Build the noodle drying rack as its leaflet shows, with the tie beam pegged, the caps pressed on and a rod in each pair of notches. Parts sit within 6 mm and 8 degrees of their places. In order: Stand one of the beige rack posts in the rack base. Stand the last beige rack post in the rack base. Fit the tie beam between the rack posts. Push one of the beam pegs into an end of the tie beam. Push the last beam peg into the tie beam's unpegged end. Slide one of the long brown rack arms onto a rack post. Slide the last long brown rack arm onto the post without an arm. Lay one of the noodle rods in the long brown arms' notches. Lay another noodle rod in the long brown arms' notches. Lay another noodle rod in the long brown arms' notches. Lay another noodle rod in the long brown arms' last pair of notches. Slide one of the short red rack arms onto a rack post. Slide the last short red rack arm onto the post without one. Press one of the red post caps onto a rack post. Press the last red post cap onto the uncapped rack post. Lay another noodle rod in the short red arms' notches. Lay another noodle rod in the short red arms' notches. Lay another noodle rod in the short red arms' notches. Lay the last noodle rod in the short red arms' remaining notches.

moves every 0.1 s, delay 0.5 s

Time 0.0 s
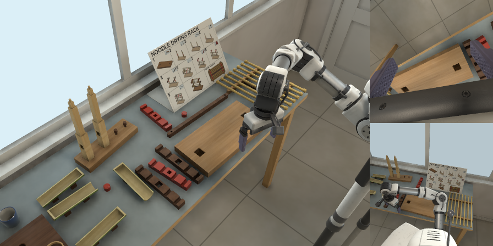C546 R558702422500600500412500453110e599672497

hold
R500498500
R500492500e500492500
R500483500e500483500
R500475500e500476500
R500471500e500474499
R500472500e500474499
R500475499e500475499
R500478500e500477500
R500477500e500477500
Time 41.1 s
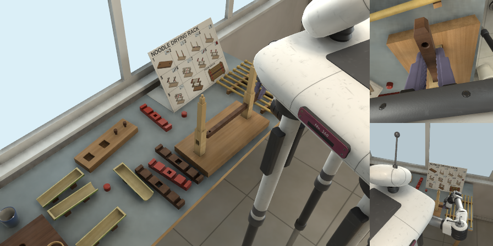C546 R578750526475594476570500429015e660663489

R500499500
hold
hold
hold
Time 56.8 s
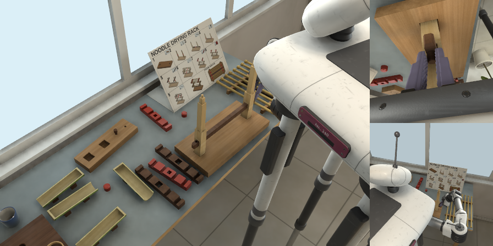C546 R574744522467588467571500429014e662669489

hold
R503491503
R507481506
R510472510500496500500
R509469512499492500500
R499471515499486500500
R486477516499482500504
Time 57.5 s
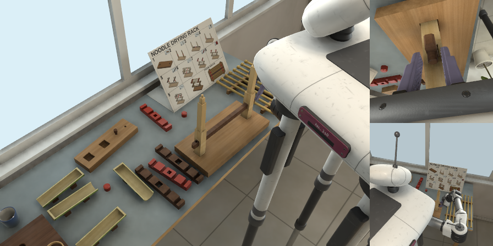C546 R574743522467588466571500429029e662668488

R471486513499477500500
R460491508499473500500
R453496502499470501500
R450497498499468501500
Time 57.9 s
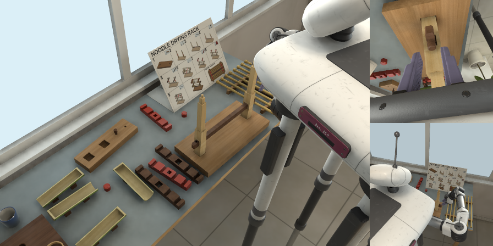C546 R577732527470588463577500437029e660664490

R452500494499467500500
R455501492499466500500
R458502489499467500503
R460502488499467500500
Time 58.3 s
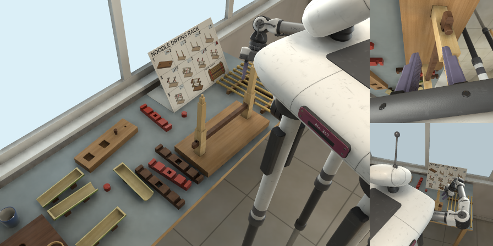C546 R563727531485587454595499468033e646664508

R461502487500467500500
R461502487499467500500
R462501488499467500503e440495512
R463502488499467499496e439483505
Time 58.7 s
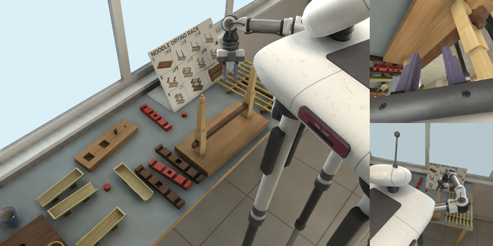C546 R544727528508586450599499514033e623666524

R464502487500466499500e440485501
R463503486500466500500e441491498
R463504487500467500507e444497496
R464505488500467499500e445492491
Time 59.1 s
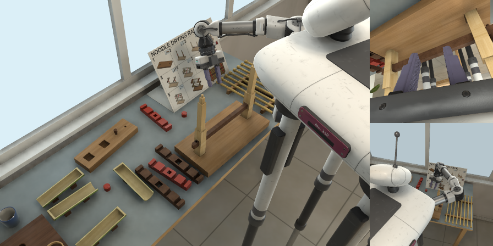C546 R529728523530586457582500557036e599667531

R464505487500467499500e446491487
R464505487500467499500e450494485
R463505487500467499500e454501485
R463506486500467499500e457503484
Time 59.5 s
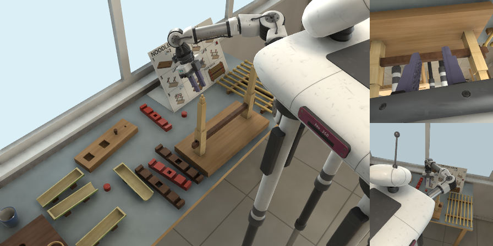C546 R514729518547585475547499588032e576663530

R463507485500467499500e457493478
R462507485500466500500e459491476
R461506486501466500500
R460508485501467500504
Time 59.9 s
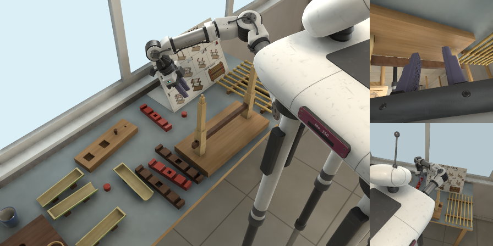C546 R499731512554584499503499600033e555661525

R459509485500467499500
R457510484500467499500
R456511484501466500500
R455512484501466500504
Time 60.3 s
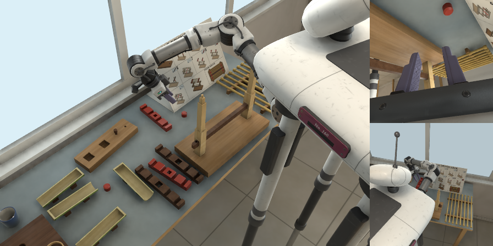C546 R484734507550583524457500591033e538659516

R453514483501466500497
R451516482501467500500
R450518480501467501500
R449520479501467501500
